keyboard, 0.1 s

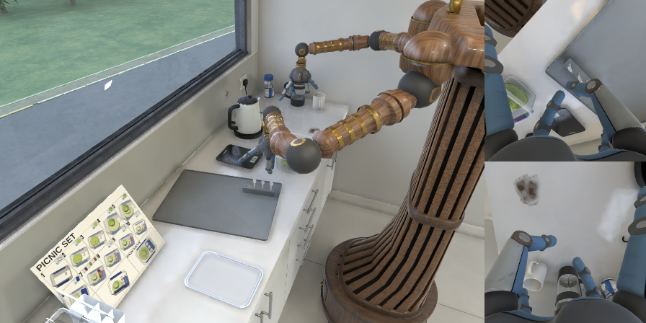R 334 933 2029, 0 100 -2, -55 2 84, 53, tips 0 -37 179, 146 0 158, 0 36 179, -146 0 157. L 114 958 1305, 2 100 7, -26 8 -96, 10, tips 0 15 179, 146 0 158, 0 -14 178, -146 0 158. Base. Camera 1102, -1 57 82, 100 2 0

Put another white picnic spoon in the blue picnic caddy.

L> a1 f1 s2
